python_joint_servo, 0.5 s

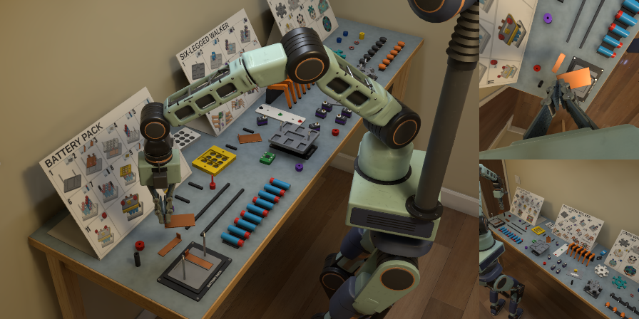R joints -42 43 -19 79 15 61 88, 535 292 146, 0 0 -100, -92 -38 0, 2. Torso joints 403. Base. Camera 72 1303 1173, 20 -76 -61, -96 -26 1
arm.servo_j([-0.736, 0.751, -0.335, 1.378, 0.259, 1.056, 1.536])
arm.gripper.move(0.002)
torso.move(0.403)
base.move(0.000, 0.000, 0.000)

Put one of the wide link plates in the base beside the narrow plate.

arm.servo_j([-0.847, 0.725, -0.421, 1.430, 0.317, 1.057, 1.932])
arm.gripper.move(0.000)
